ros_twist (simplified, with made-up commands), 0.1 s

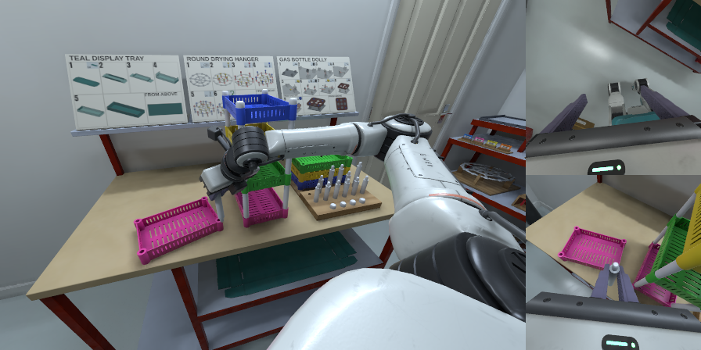R 523 -339 204, 65 -11 -76, -16 -99 0, 18. L 281 117 233, 0 0 -100, 0 -100 0, 128. Base. Head -51 30. Camera 127 -70 531, 55 -67 -50, -77 -63 0

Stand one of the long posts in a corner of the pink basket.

right_twist: {linear: {x: 0.215, y: 0.123, z: 0.022}, angular: {x: -0.02, y: -0.01, z: 0.11}}
right_gripper: {position: 0.000}
left_twist: {linear: {x: 0.000, y: 0.000, z: 0.000}, angular: {x: 0.00, y: 0.00, z: 0.00}}
left_gripper: {position: 0.128}
cmd_vel: {linear: {x: 0.000, y: 0.000}, angular: {z: 0.00}}
head: {pan: 0.00, tilt: 0.00}
